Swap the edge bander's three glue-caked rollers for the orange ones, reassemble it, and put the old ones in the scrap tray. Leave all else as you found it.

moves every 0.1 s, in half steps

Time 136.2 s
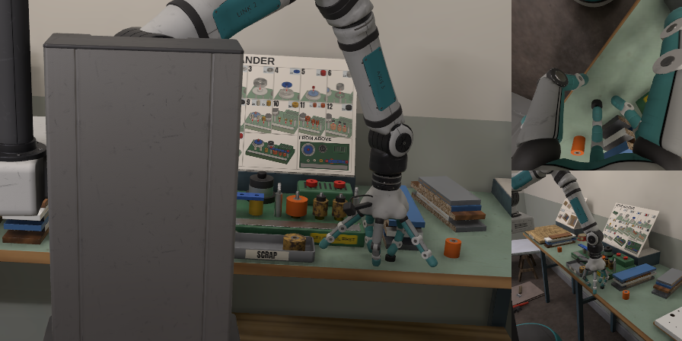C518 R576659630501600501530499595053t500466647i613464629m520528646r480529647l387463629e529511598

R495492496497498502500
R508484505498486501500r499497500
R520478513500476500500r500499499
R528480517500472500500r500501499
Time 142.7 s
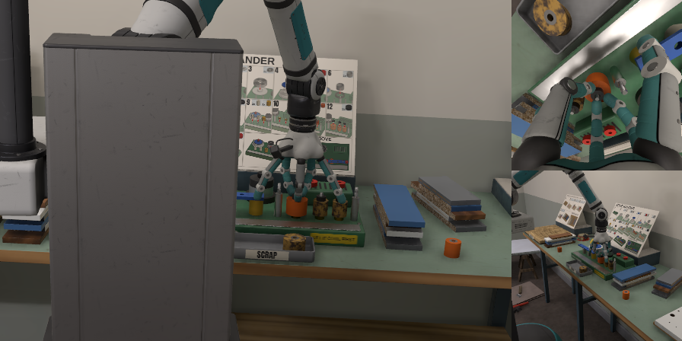C518 R534641668500600501501499600021t500482646i589471645m512516646r489515646l404468642e500498615

R499490498t500495500r497504500
R501480497t500497500i505499498m501502500r498503500l496499498
R501470497i511496494r499501500l491497494
R511466498i513496492l489496492
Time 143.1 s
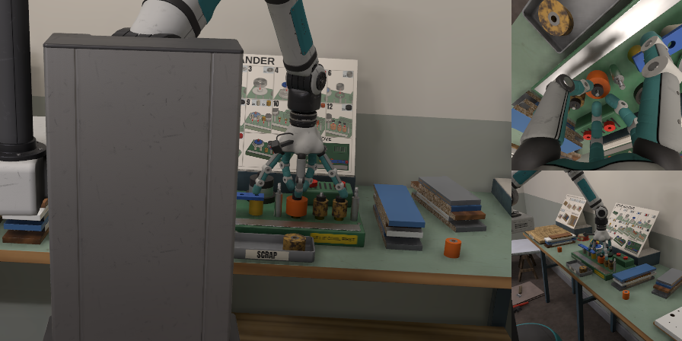C518 R534637668500600501501499600029t500478646i595469642m513518646r487518646l399467639e499496613

R523468499i513496491l490497492
R542478499i511496491l493498493
R554496498i508497493l496499496
R548516497i506498495l496499496
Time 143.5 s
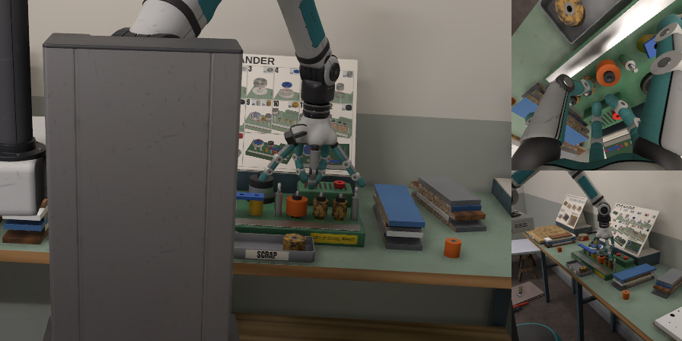C518 R541633668500600501501499600029t500478646i608465633m513518646r487518646l391465632e503496611

R533528500l496499496
R516532499l496499496
R503528498
R498516497
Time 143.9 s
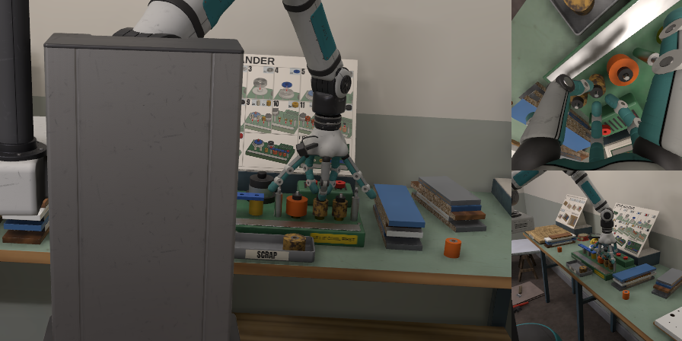C518 R547639669500600500501500600029t500478646i612464629m513518646r487518646l391465633e507502613

R498506497
R499502498
hold
hold
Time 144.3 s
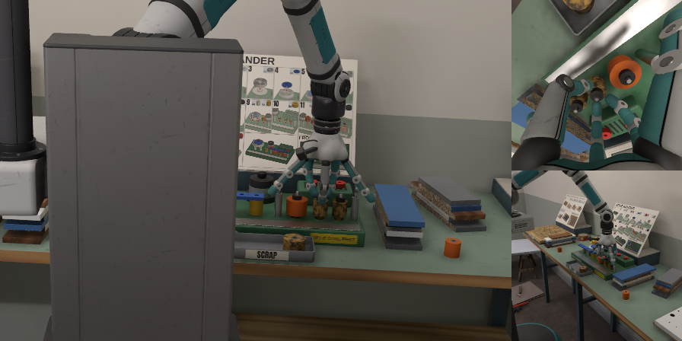C518 R547642669500600501501499600029t500478646i612464629m513518646r487518646l392465634e507502614

hold
Rt500503500m498498500r502498500
Rt500504500m497496500r503496500
Rt500504500
R499496498t500501500m500499500r500499500
R499494498t500504498i498500502m498497498r502497498l496499497
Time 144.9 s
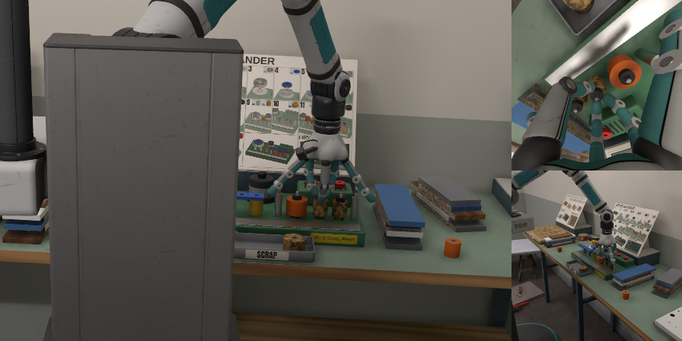C518 R547641669500600501501499600021t500482646i612464629m511515647r489515647l392465634e507502614

R499492498t500507497i495501504m496495497r504495497l499499499
R498490497t500510495i494502505m495493496r505493496l503501502
R498486497t500508496i494502505l507502505
R499486498i494502505l506502505
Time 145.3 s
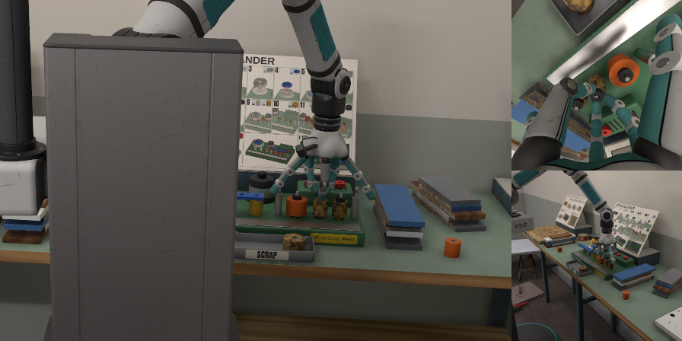C518 R547640669500600501501499600018t500484645i607465634m510514646r490514646l394466635e506501613

R499490498i494502505l506502504
R499494498i494502504l506502504
Ri494502504l506502504
Ri494502504l507502504
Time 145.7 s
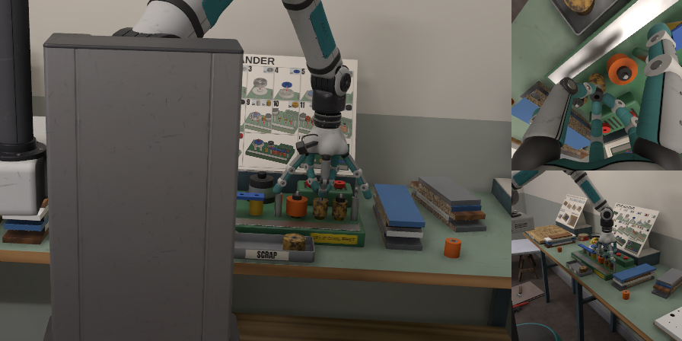C518 R547638669500600501501499600018t500484645i600467639m510514646r490514646l401468640e506500613

Ri493502504l507502504
R499496498i493502504
R499486498498500501500i495502503l505502502
R501476494i496502502l504501502
